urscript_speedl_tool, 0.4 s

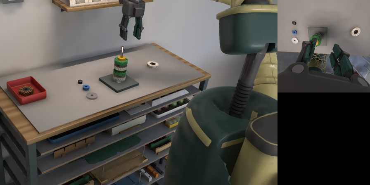R 29 519 1324, 0 100 0, 89 0 46, 52. Camera 756, 7 52 85, 99 -12 0

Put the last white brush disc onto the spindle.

speedl(in_tool([0.090, 0.191, -0.001, 0.00, 0.00, 0.00]), a=5)
rq_move(81)
